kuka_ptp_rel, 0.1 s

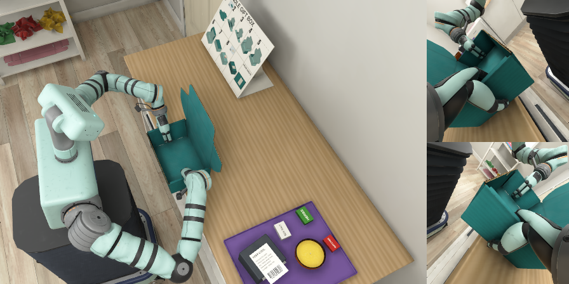R joints 58 44 -45 111 109 -85 -6, 425 -50 854, 0 0 -100, -10 99 0, 3, tips 13 24 104, 17 39 103, 3 39 104. L joints 31 59 -19 127 111 -90 -1, 390 181 864, 0 0 -100, -17 98 0, 23, tips 13 -22 103, 17 -57 104, 4 -59 103. Torso joints 193. Base. Camera 313 -709 2202, 17 51 -84, 95 -30 1

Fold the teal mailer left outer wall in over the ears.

R: GRIP(0.0)
R: SET_thumb({thumb_x -0.9, thumb_y 0.8, thumb_z -0.9})
R: SET_index({index_x 0.4, index_y 1.2, index_z 0.5})
L: PTP_REL {A1 -0.17, A2 0.18, A3 0.19, A4 0.00, A5 0.18, A6 0.03, A7 -0.19}
L: GRIP(0.0)
L: SET_thumb({thumb_x 0.1, thumb_y -3.9, thumb_z -2.0})
L: SET_index({index_x 0.5, index_y 3.0, index_z -0.9})
L: SET_middle({middle_x 0.5, middle_y 2.5, middle_z -0.2})
